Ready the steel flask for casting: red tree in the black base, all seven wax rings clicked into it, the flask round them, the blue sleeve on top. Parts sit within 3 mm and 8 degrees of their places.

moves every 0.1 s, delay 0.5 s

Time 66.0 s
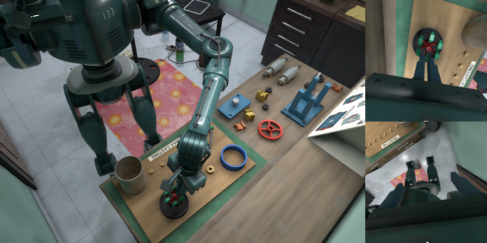C553 R420599378501600500410501457110e352563351 L498679320487599491439500579008e525615398

hold
L500501500
L500503500
L500504500
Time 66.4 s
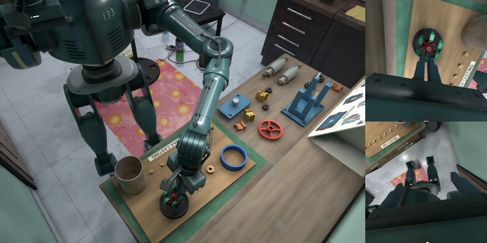C553 R420599378501600501410501457110e352563351 L498678320488599491439500579008e525614398

L500502500500500500504
hold
L500500500
hold
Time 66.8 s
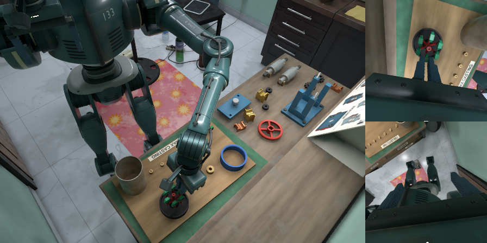C553 R420599378501600500410501457110e352563351 L498678320488599491439500579008e525614398

hold
hold
hold
L501494501
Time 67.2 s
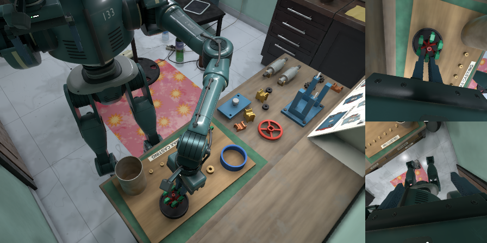C553 R420599378501600500410501457110e352563351 L498678320488599491439500579012e525615398

L502489503500500500510
L505490511e511491509
L509496521e519492517
L516502533
L520507543501500499500
L522507548
L521506549
L522506549501500499500
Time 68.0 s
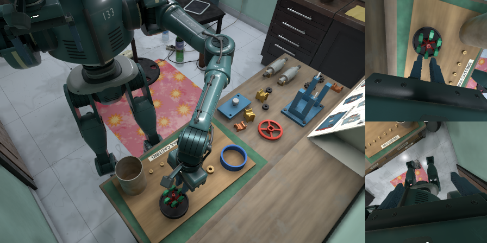C553 R420599378501600501410501457110e352562350 L500675324488599491439500579022e530612402

L521507548502500499500e521496542
L521507549
L521506548
L522506548501500499500
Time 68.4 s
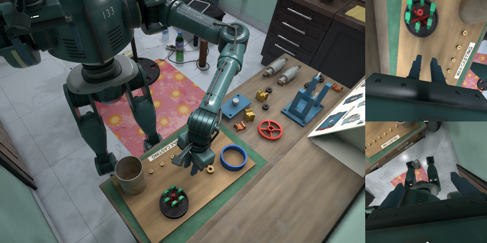C553 R420599378501600501410501457110e352562350 L508677342489599491439501579022e543612419

L522507547
L519507542502500499500
L516508536
L511512524
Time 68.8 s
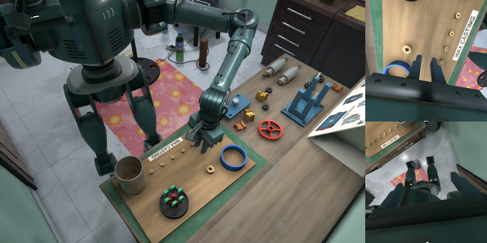C553 R420599378501600501410501457110e352563351 L515680359490599492439500579022e549611433

L506517513
L502516506
L501512502
hold
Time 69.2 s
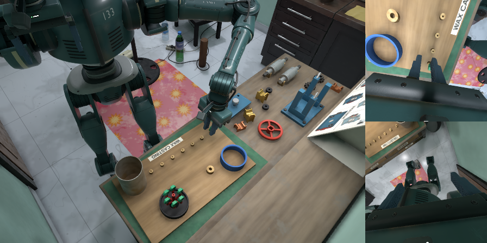C553 R420599378501600501410501457110e352562351 L525683381491599493439500579022e553612457

L500502500
hold
hold
L500500500500500500485
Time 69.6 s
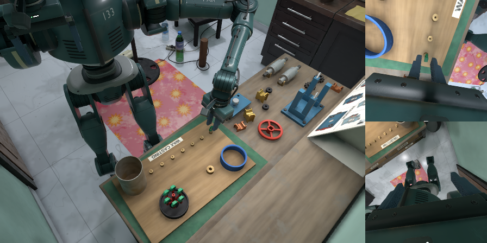C553 R420599378501600501410501457110e352562351 L527689386491599494439500579022e553614459

hold
hold
hold
hold
hold
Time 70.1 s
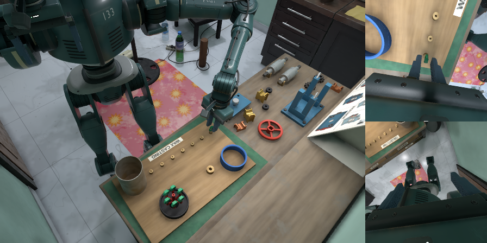C553 R420599378501600500410501457110e352562351 L527690386491599494439500579022e553614459

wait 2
L500493500
L500486499
L497479494e501491498
L494477487
L487480474
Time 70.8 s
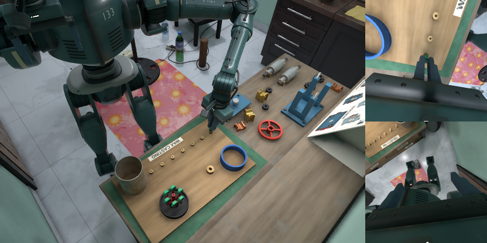C553 R420599378501600500410501457110e352562351 L527690386491599494439500579008e553614459

L481486463
L477489455
L476490453
L475489452
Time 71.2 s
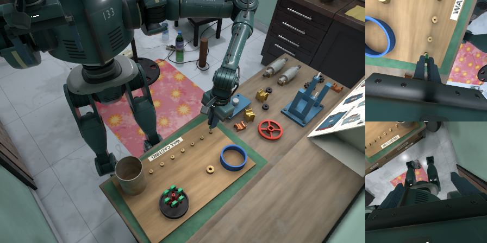C553 R420599378501600500410501457110e352562351 L526683385491599493439500579008e553612459

L475489453e484495451
L476489452e479493452
L476489453
L476488453
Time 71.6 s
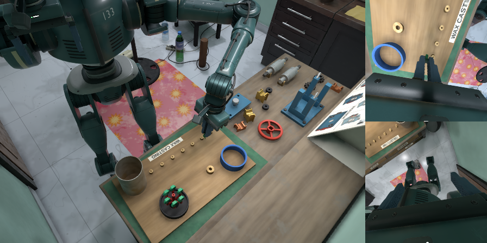C553 R420599378501600500410501457110e352562351 L518677369491599494439499579008e552610444

L477488453
L478489455
L479490458
L482493464
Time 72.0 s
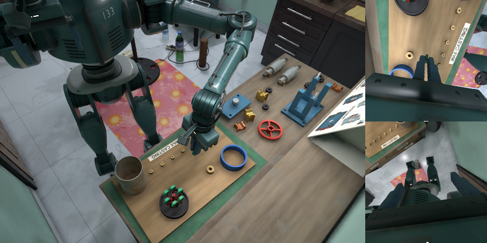C553 R420599378501600500410501457110e352562350 L508673348491599494439499579008e545609423

L485495471
L489499478
L493503485
L497507492
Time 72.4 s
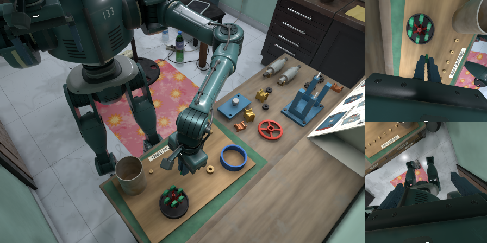C553 R420599378501600500410501457110e352562350 L498667327491599494439499579008e529608401

L499508497
hold
hold
L500500500
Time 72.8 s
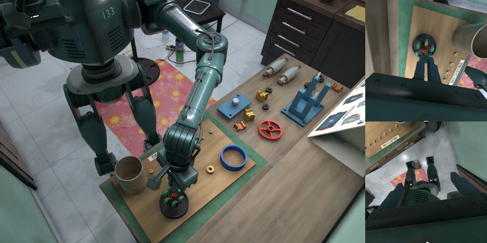C553 R420599378501600500410501457110e352562350 L493667317491599494439499579008e518609393

hold
hold
L501500500
L502501500
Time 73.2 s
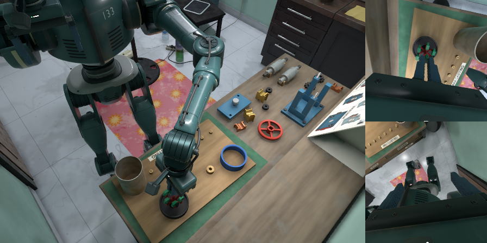C553 R420599378501600500410501457110e352562350 L492669316491599494439500579008e518610393

L502502500
L501503500e501497501
L500505500
L500505500
L500506501
L500506500
L500505500
